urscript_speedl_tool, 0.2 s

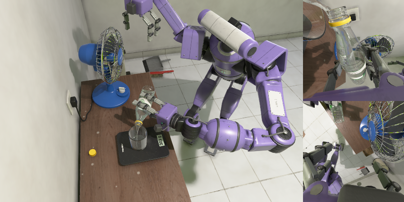R -52 501 865, 0 100 0, -84 0 54, 128. L -45 715 627, -82 7 57, -9 -100 0, 58. Camera 1662, 0 74 67, 100 0 0

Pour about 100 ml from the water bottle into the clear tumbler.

speedl(in_tool([0.000, 0.000, 0.000, 0.00, 0.00, 0.00]), a=5) # right
rq_move(0) # right
speedl(in_tool([0.001, 0.003, 0.001, 0.01, 0.00, -0.02]), a=5) # left
rq_move(177) # left
